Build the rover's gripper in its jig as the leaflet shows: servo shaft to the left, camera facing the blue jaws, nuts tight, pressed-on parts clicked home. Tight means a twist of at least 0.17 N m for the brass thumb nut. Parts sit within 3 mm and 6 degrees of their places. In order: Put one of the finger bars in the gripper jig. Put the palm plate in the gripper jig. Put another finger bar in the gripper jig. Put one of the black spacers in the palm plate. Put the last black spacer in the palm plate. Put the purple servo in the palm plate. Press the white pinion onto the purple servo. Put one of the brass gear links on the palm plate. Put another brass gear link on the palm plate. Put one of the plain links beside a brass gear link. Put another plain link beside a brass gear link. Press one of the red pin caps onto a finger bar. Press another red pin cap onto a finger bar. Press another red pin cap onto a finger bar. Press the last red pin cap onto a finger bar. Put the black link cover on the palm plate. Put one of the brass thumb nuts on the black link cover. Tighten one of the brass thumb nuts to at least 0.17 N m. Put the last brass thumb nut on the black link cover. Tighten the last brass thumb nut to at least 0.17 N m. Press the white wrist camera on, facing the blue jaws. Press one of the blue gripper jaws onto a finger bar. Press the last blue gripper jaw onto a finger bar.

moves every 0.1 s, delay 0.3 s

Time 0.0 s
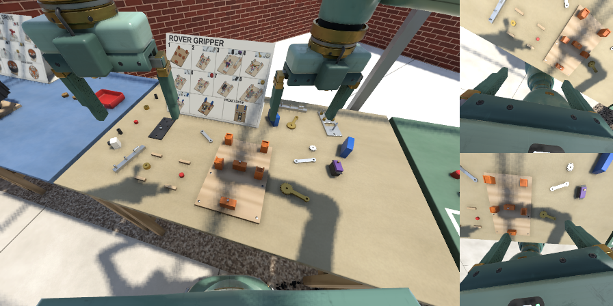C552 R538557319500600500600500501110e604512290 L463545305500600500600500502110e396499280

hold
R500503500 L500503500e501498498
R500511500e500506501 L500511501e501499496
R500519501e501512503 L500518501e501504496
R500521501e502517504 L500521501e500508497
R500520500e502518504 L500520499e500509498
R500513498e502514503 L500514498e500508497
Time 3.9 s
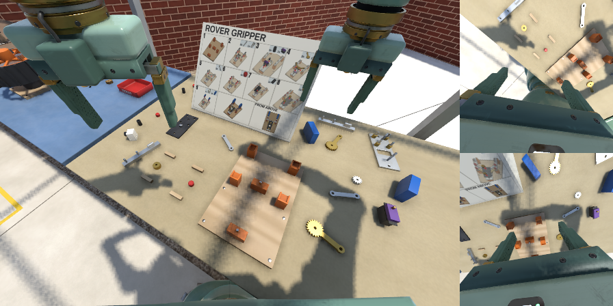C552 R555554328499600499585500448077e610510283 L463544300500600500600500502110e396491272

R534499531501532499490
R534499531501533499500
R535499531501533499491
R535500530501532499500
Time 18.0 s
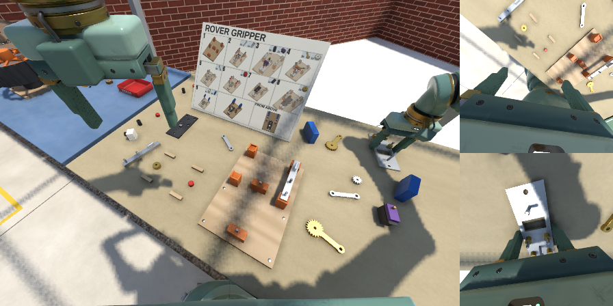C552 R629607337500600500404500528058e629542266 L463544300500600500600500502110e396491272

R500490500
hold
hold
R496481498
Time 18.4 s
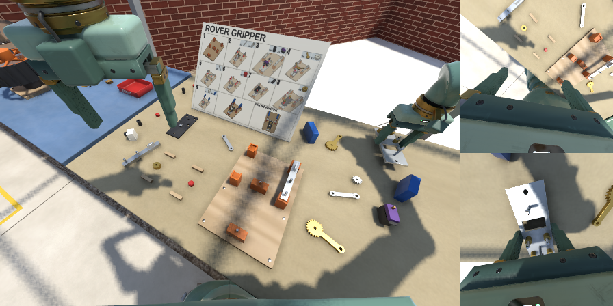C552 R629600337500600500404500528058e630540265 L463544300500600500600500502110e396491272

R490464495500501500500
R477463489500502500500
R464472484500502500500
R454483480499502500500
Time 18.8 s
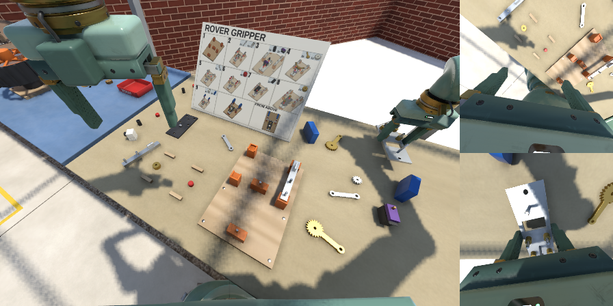C552 R628595337500600500404500529058e630539264 L463544300500600500600500502110e396491272

R449493478499503500500e503496493
R448498477
R448499478500502501500
R448500478499503501500
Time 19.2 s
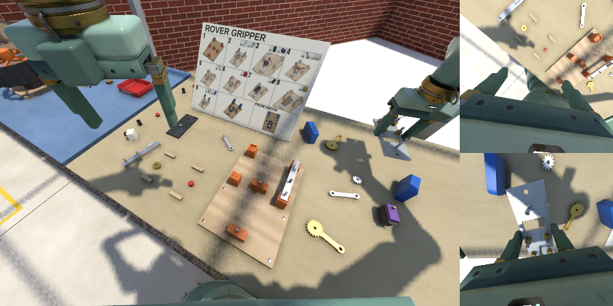C552 R612585330501600500405501532058e632536261 L463544300500600500600500502110e396491272

R448499477499503501500
R448498476500503501500
R449498476500503501500
R448500475
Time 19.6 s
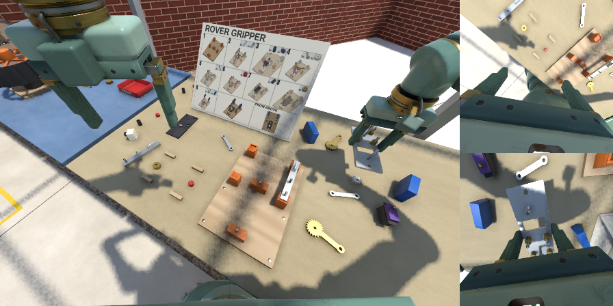C552 R589585321501600500407501536058e631535262 L463544300500600500600500502110e396491272

R448501475499502500500
R447500476499503500500
R447499477500503501500e474501533
R448498477500503501500
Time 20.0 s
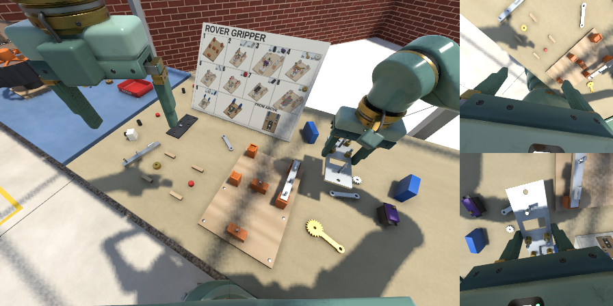C552 R567585311501600501408500539058e628536269 L463544300500600500600500502110e396491272

R449498477500503501500
R448499477499503501500
R448500476499502501500
R450501477500502500500
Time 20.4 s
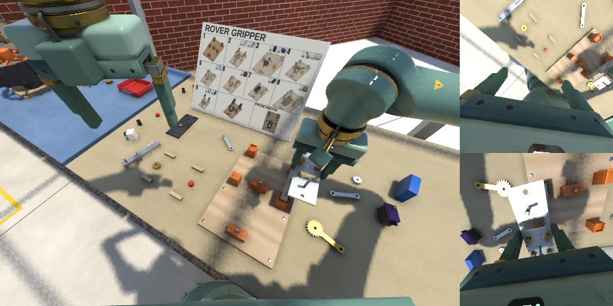C552 R544584301501600501410500544058e616537283 L463544300500600500600500502110e396490272

R455503478500502500500
R463508482500502501500
R473513487
R485516493
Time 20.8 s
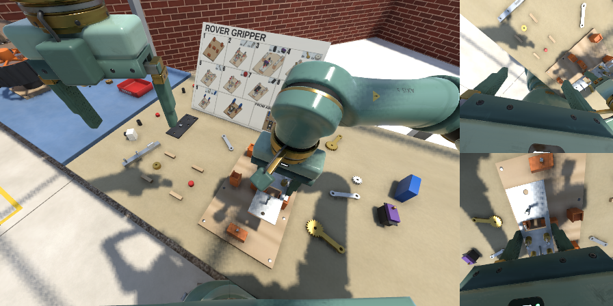C552 R523585292501600501412501547058e597540298 L463544300500600500600500502110e396490272

R494516498
R498510500
hold
hold
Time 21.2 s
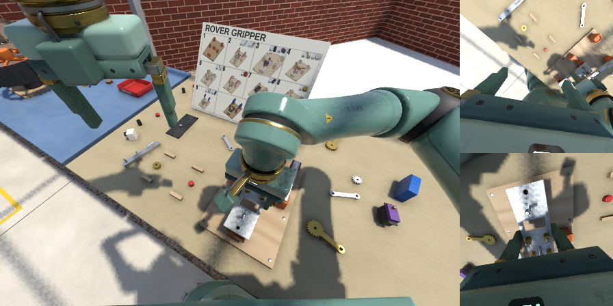C552 R513591288500600501412500548058e583544303 L463544300500600500600500502110e397490272

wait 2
R502500500500501500500
R502502500
R502504500
R501505499
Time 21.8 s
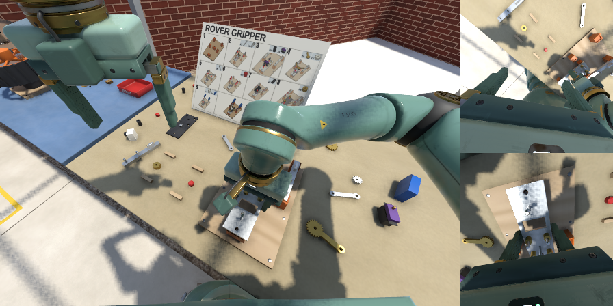C552 R513593288500600500412500548058e583546303 L463544300500600500600500502110e396490272

R500507499
R501510499
hold
R501501499
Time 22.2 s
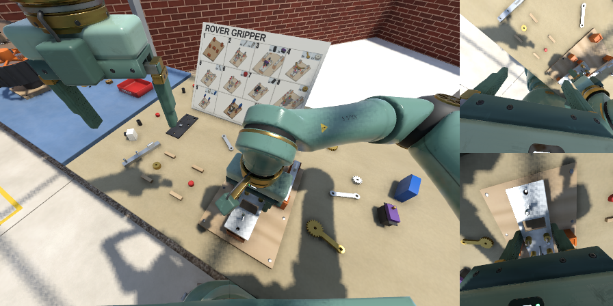C552 R513595288500600500413500549058e584547303 L463544300500600500600500502110e396490272

hold
hold
R501501499499500500514
R501501499499500500507
hold
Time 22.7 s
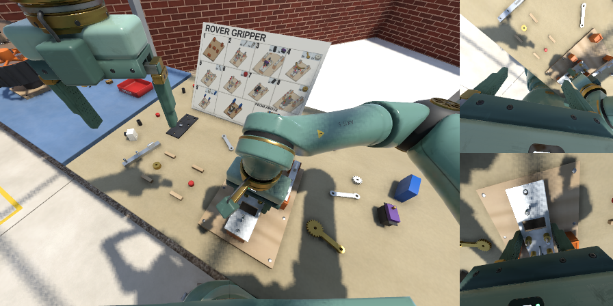C552 R514597288500600500413500549058e584549302 L463544300500600500600500502110e396491272

hold
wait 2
R499489500
R499478501
R500469501
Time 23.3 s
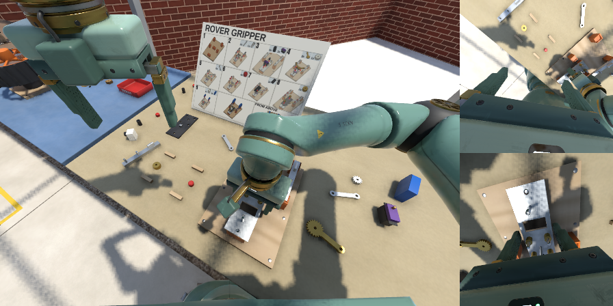C552 R514598288500600500413500549065e585549302 L463544300500600500600500502110e396491272

R501464501
R500466500
R499472499
R499479498
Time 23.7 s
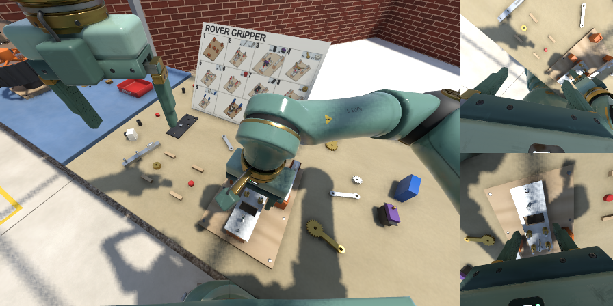C552 R514589288500600500413500549065e584544303 L463544300500600500600500502110e396490272

R500485499
R500492499
hold
hold
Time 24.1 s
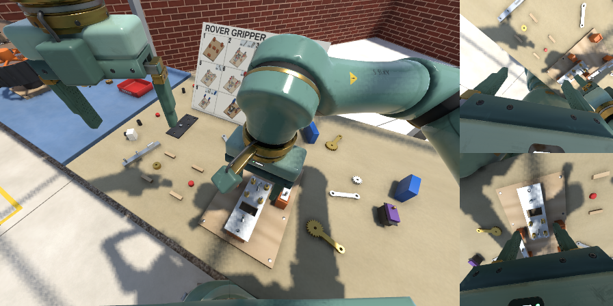C552 R513577288500600500413500549065e583536304 L463544300500600500600500502110e396491272

hold
B500502497
B500507487
B500514473
B501522459
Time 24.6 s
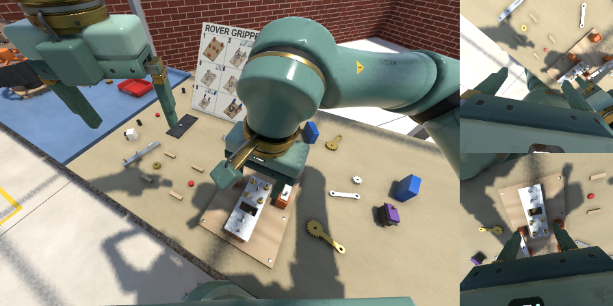C552 R513575288500600500413500549065e583535304 L463544300500600500600500502110e396491272

B502529447
B502534438
B502537431
B502538427
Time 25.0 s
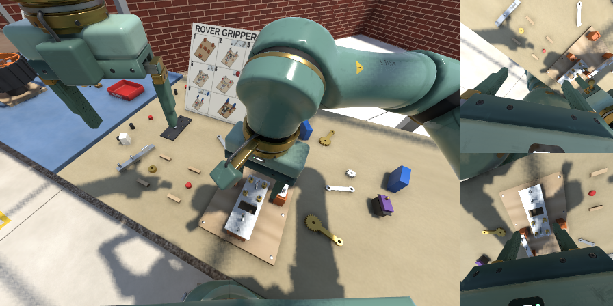C552 R513575288500600500413500549065e582535304 L463544300500600500600500502110e396491272

R500499500 B502538429
B502537431
B502534436
B501530446
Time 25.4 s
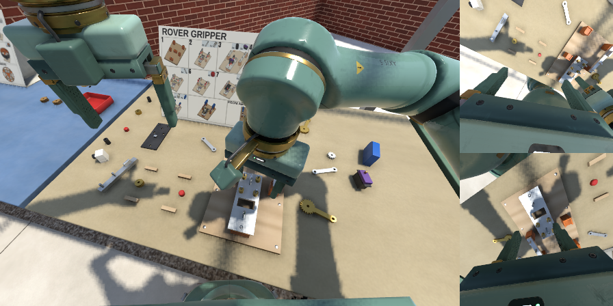C552 R513575288500600500413500549065e583535304 L463544300500600500600500502110e397491272

B501524456
B501516470
B500509484
hold
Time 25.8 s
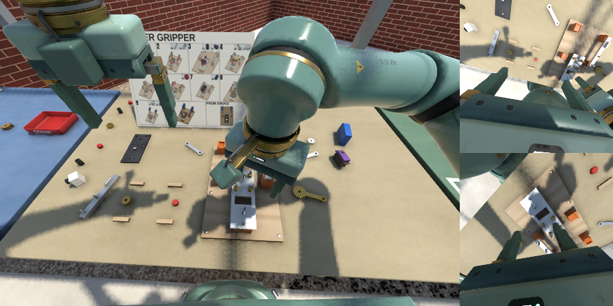C552 R513575288500600500413500549065e583534303 L463544300500600500600500502110e396490272

hold
hold
hold
R512495507 L488512497500502500490
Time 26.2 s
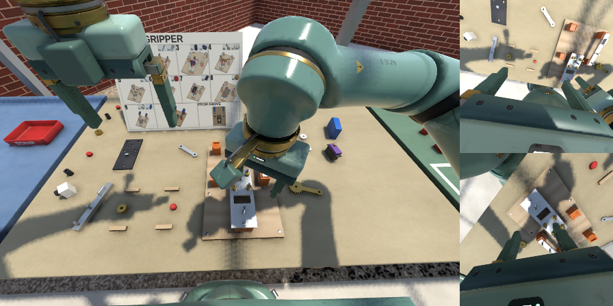C552 R513575288500600500413500549065e583534304 L463544300500600500600500502110e396491272

R526491516 L475524495500503500477
R536492523 L466532494500504500500
R542495527 L462535493500505500487
R545497528 L460537492500505500500
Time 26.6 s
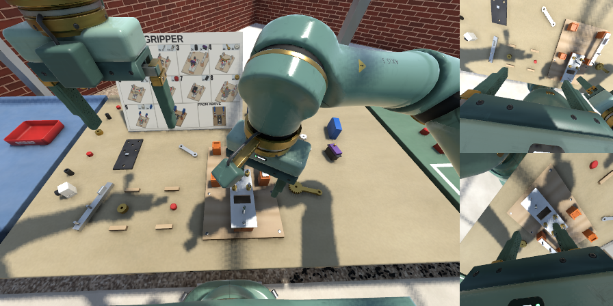C552 R515574290500600500413500549065e585534303 L461546300500600500600500500102e394492272

R545497527 L460537492500505501487
R546497528 L461537493500505501500
R547498528 L462538494500505501487
R547499528 L461539493500505500500
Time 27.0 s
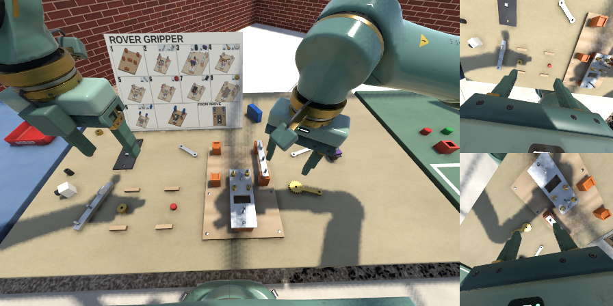C552 R533572301499600499413500549065e604531294 L445562297501600500600499494074e379506266

R547499528501500499500 L461540492500505500489
R547499529 L462539493500505501500
R546499529 L466537495500505501497
R545499528 L476531497
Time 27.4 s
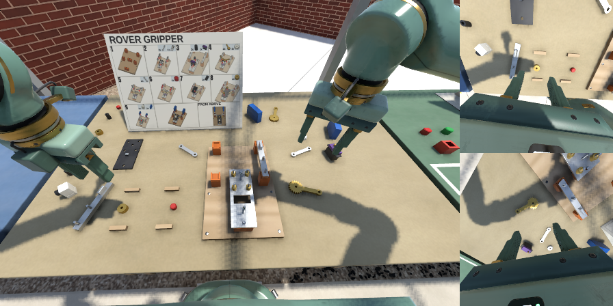C552 R553571313499600499413500549065e617530282 L428579294501600500599499486048e368523254

R541500525 L487521498500501501500
R531503520 L495511499500501501500
R521505514
R510503508 L499500500
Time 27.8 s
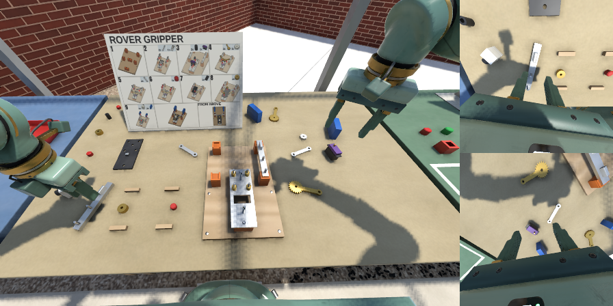C552 R573571325499600499413500549065e624529274 L414595292501600500598499479034e363534241

R503500503
hold
hold
hold
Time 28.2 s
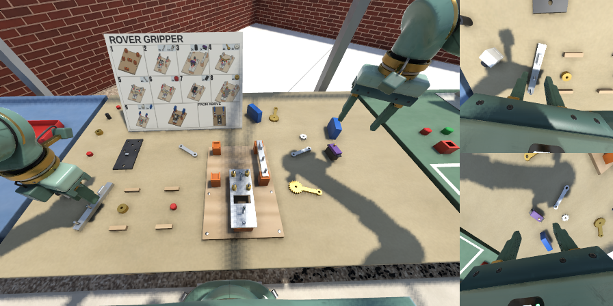C552 R583572331500600499413500549065e625529273 L413598292500600499598500479034e363535240

hold
R500499499
hold
R500499499
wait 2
L500510499
L499520499501500500500
L499522499
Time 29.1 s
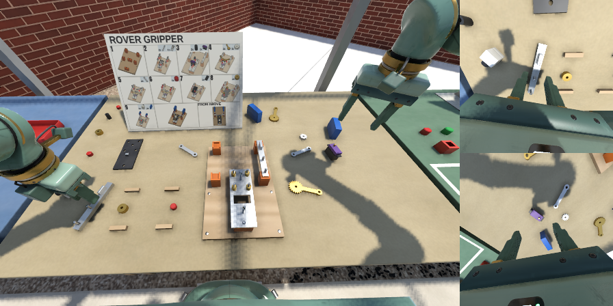C552 R583572331500600500413500549065e625529273 L413597292500600499598500479034e363535240

L499518498
L500510499
hold
hold
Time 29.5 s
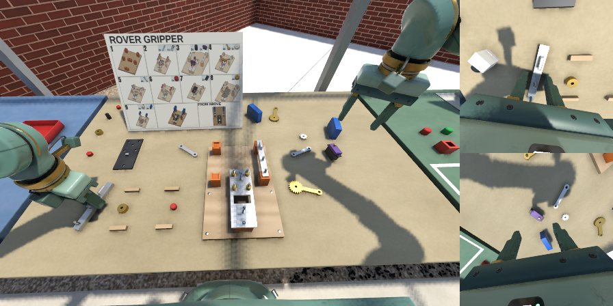C552 R583572331500600500413500549065e625529273 L413605292500600500598500479034e363536241

L499499500500500500472
hold
L500500499
hold
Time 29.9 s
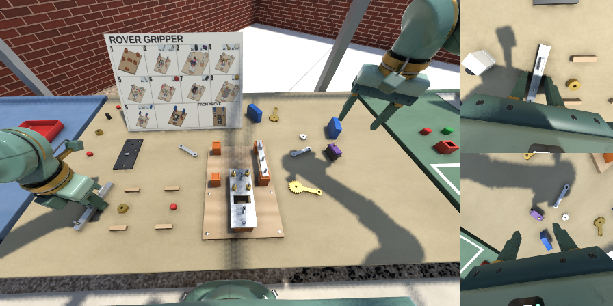C552 R583572331500600500413500549065e625529273 L413607292500600500598500479034e363537241

L500498499
L500491500
L500483500
L500482499
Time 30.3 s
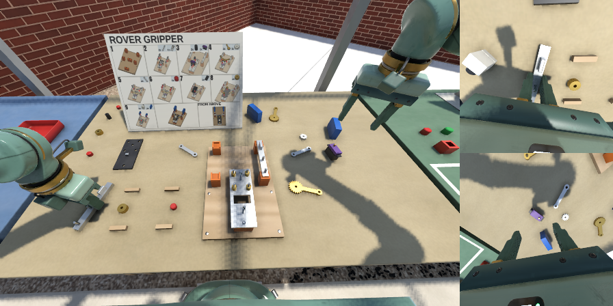C552 R583572331500600500413500549065e625529273 L412607291500600500598500479015e363537241

L500486499
L500492500
L500497499
hold
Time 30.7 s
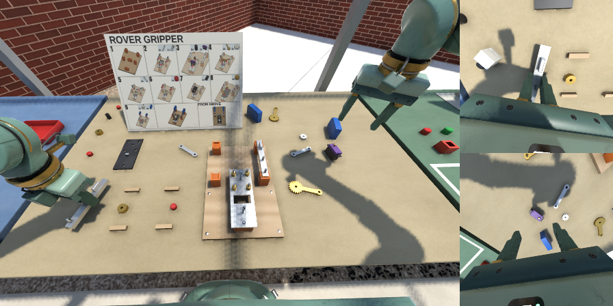C552 R583572331500600500413500549065e625529273 L412601291500600500598500479015e363536240

hold
L514494505500499500500
L528488511500498500500e507485533
L539488515500497500500e513478545
L546491517500496499500
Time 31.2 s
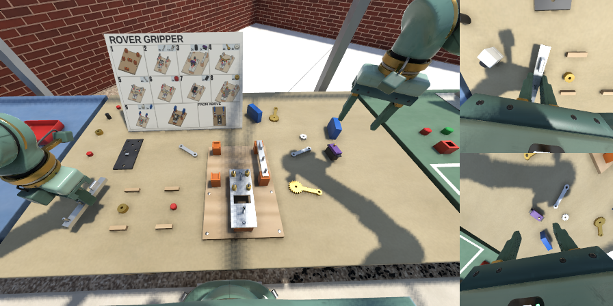C552 R583572331500600500413500549065e625529273 L412600291500600500598500479015e363536239

L550492517500495499500
L550492517500496499500
L550493517500496499500
L549494518501495499500
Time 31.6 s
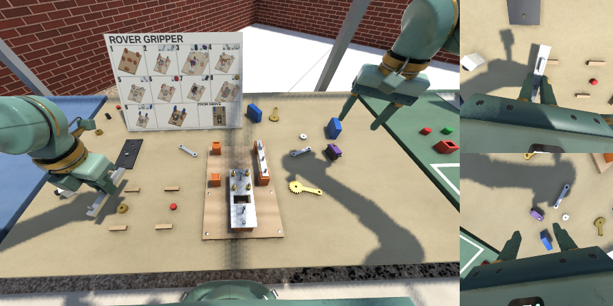C552 R583572331500600500413500549065e625529273 L428595297500600500599500483015e369528258

L550493518501495499500
L550492517500496499500
L551492518500496499500
L551494519501496499500
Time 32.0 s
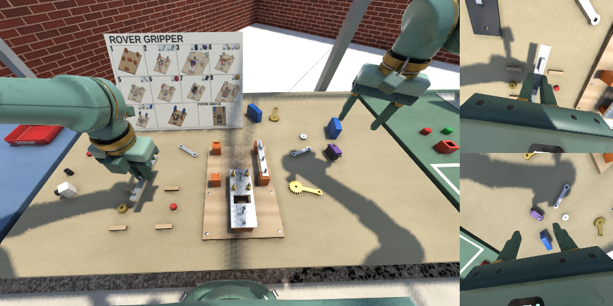C552 R583572331500600500413500549065e625529273 L450592305499600500599501490015e385520279

L549495518501496499500
L545495517501496499500
L539498515500496499500
L532502512500497499500
